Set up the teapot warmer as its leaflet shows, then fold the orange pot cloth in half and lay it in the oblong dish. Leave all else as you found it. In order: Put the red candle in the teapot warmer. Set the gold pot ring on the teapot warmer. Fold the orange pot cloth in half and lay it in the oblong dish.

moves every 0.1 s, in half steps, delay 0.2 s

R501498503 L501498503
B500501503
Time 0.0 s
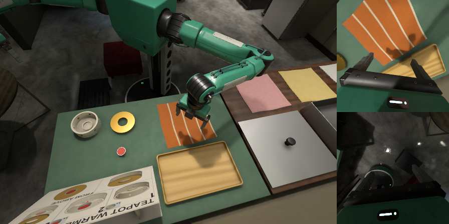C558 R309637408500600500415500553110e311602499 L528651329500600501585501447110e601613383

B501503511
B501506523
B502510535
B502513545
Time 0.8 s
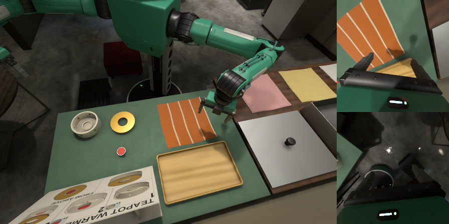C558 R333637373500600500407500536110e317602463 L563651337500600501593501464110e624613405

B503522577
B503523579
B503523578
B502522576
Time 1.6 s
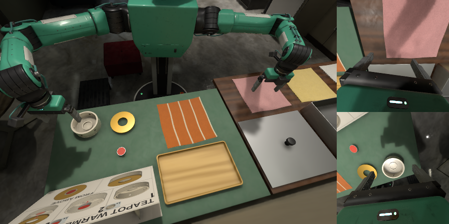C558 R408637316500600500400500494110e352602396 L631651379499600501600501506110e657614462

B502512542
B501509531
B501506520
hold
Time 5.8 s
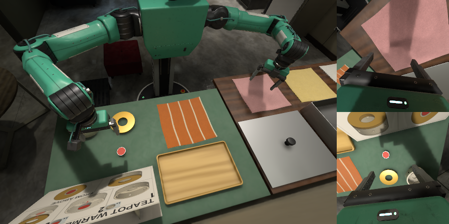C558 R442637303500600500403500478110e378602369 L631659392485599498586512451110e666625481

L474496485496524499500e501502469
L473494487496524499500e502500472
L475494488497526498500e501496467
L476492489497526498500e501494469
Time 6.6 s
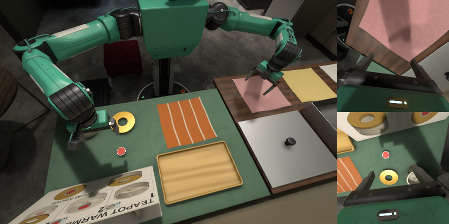C558 R442637303500600500403500478110e378602369 L621657385487599498562507422110e666623470

L486490493498520496500e499484473
L487490494499520494500e499486473
L488490497499518494500e501484481
L489490495499518494500e501482481
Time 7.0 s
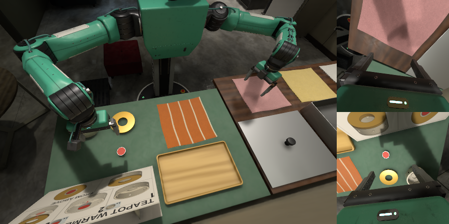C558 R442637303500600500403500478110e378602369 L617655383490599499548504413110e667620465

L491490496499516494500e501482484
L492492497499514494500e500482483
L494492498501514496500e500484486
L496492499501512496500e501486488
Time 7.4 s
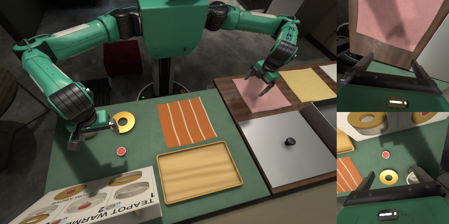C558 R442637303500600500403500478110e378601369 L615654382494600499537502407110e667616461

L496492499499510497500e499484487
L497492501499510497500e499486490
L497492501501510496500e501488491
L497494501501508496500e501490491
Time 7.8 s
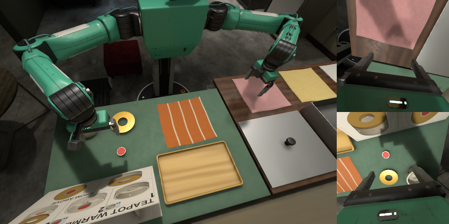C558 R442637303500600500403500478110e378601369 L614652381497600500528501404110e667612459

L499494502499506497500
L499496502499504497500
L499496502
L499496502500502500500e502494497
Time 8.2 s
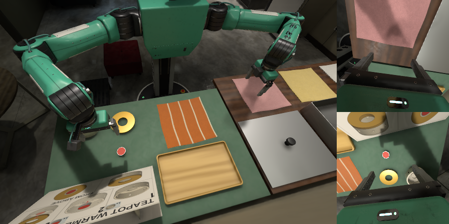C558 R442637303500600500403500478110e378601369 L614651381500600500523500403110e667610457

Le501494498
hold
hold
hold
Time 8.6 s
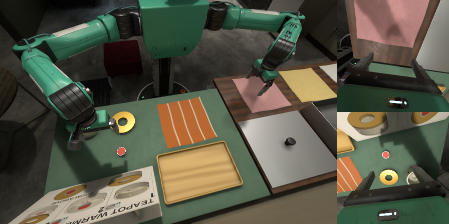C558 R442637303500600500403500478110e378601369 L614651381500600500522500402110e667609457

hold
hold
L499498504
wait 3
R502506501500506500460
R504514501500512500460
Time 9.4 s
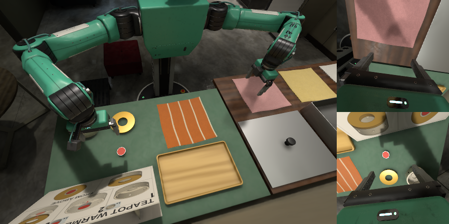C558 R442637303500600500403500478110e378601369 L614651382500600500522500402110e667609458

R509528501500522500460
R513538499500532500479
R516544498500536500500
R516546498500536500500
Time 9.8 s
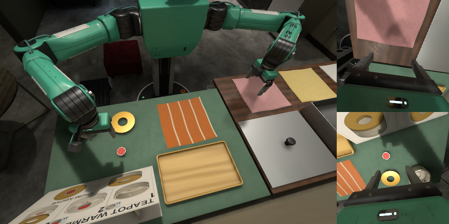C558 R443641303500600500401500487064e378602369 L614651382500600500522500402110e667609458

R514546500500538500500
R514546500498538499500
R516546498498536499500
R516546498500536500500
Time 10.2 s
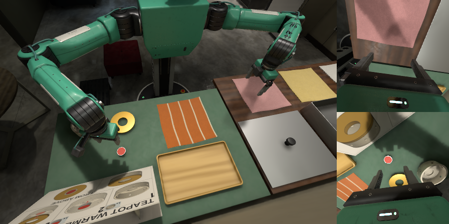C558 R447652302500600500402499518061e380607367 L614651381500600500522500402110e667609458

R514544497500536500500
R513542499500534500500
R510532499500526500500
R506520502500516500500
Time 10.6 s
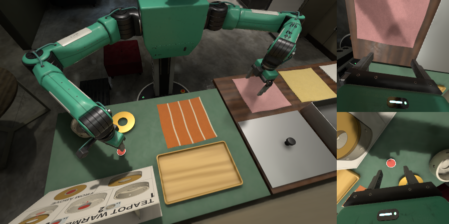C558 R450661302500600500409500541061e382610366 L614651382500600500522500402110e667609458

R503508502498508499500
hold
hold
hold
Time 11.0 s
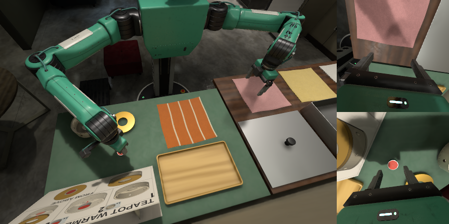C558 R451667301500600500415500553061e382612365 L614651381500600500522500402110e667609458

hold
hold
R499496502
hold
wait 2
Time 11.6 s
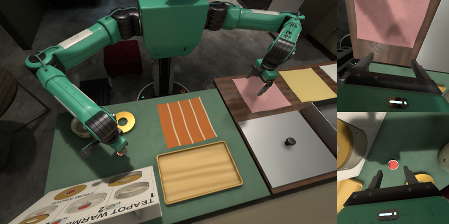C558 R451666301500600500415500553061e382612365 L614651382500600500522500402110e667609458

R498510503
R498526503
R498544503
R498552503
R499544502
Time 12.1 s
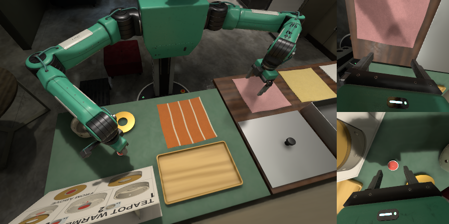C558 R451670302500600500415500553061e382614365 L614651382500600500522500402110e667609458

R499530502
R501514503
hold
R499498502
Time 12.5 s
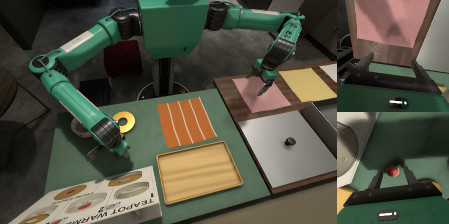C558 R451678302500600500415500553061e382616365 L614651381500600500522500402110e667609458

R499498502499500502460
R499498502499500502460
R499498502500500500460
R499498502500500500462
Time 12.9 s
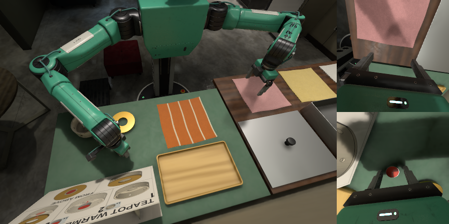C558 R451679302500600500415500553047e382617365 L614651382500600500522500402110e667609458

hold
hold
R499480502
R497460505
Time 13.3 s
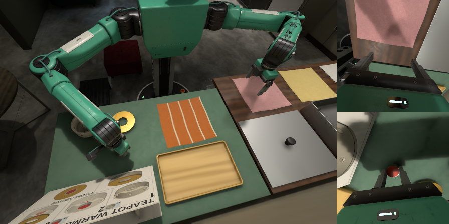C558 R451679302499600500415500553036e382617365 L614651382500600500522500402110e667609458

R484436513501500498500
R466422525
R439440543e448472545
R418468558
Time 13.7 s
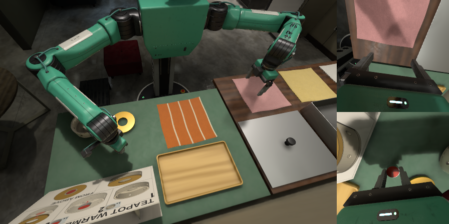C558 R449669303500600500415500553036e381614366 L614651381500600500522500402110e667609458

R409486564
R408492566
R409496567
R409494567
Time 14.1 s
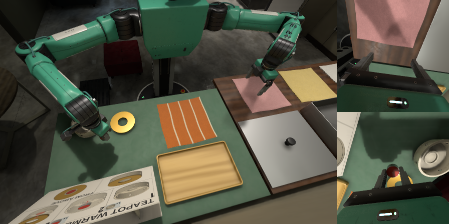C558 R431663316500600500415500553036e367610380 L614651382500600500522500402110e667609458

R410494565
R414494563
R436496548
R458496530
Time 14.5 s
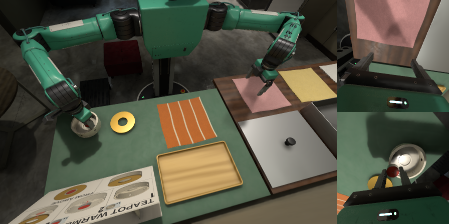C558 R412662330500600500415500553036e355610400 L614651382500600500522500402110e667609458

R481496514
hold
hold
L501498503
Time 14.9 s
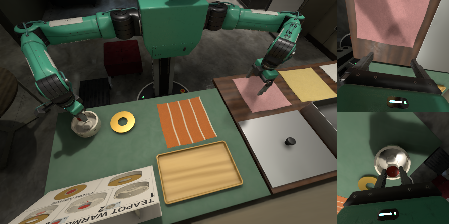C558 R404661335500600500415500553036e350610411 L614651381500600500522500402110e667610457

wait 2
R500510500
R498526499
R497546498
R497560498497502501500
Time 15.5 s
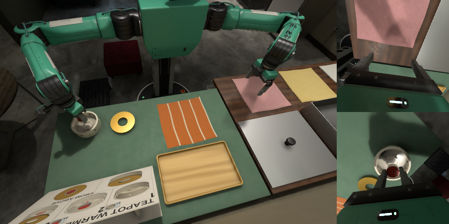C558 R404664335500600500415500553036e350610411 L614651382500600500522500402110e667609457

R498554499
R500536500
R501520503
R501510503
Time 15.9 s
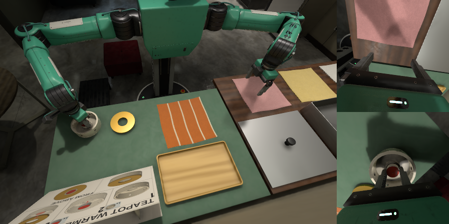C558 R404675334500600500416500554036e350611411 L614651381500600500522500402110e667610457

hold
R500502500
hold
hold
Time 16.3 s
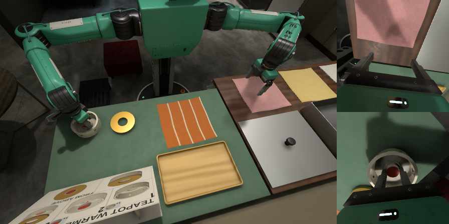C558 R404677334500600500416500554036e351611411 L614651382500600500522500402110e667609457

R499500502500500500518
hold
hold
hold
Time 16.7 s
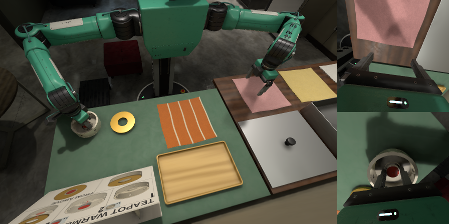C558 R404677334500600500416500554050e351611410 L614651382500600500522500402110e667610457

R501494503
R501482503
R503462502
R509434501
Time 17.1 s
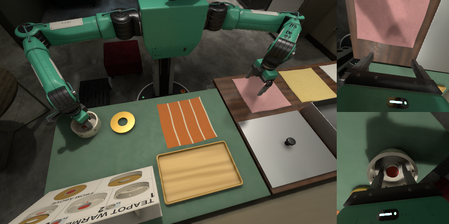C558 R404677334500600500416500554054e350611411 L614651382500600500522500402110e667610457

R522420500502498501508
R557448502
R590486503e523496441 Le501500496
R607510502e529500428
